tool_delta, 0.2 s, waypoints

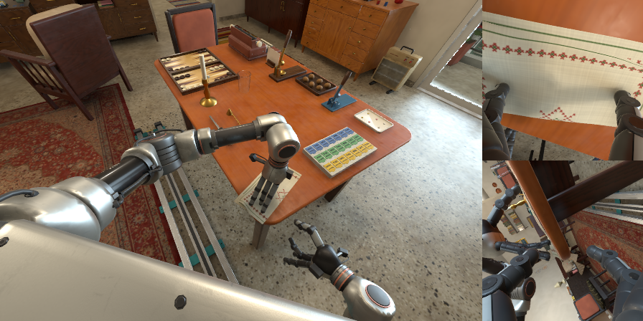R 174 623 194, -53 31 79, -11 90 -42, 59, tips 0 -40 145, 23 102 129, 0 37 146, -23 102 129. L 112 604 356, 0 100 0, 57 0 82, 126, tips 0 76 145, 23 -102 129, 0 -74 146, -23 -103 129. Base. Head 14 52. Camera 621, 0 78 62, 100 0 0

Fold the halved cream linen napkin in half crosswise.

R500500500500500500501t500500500i500500500m500500500r500500500 L497491500500500485500t500499501i500500500m500500500r500500500 B500500500
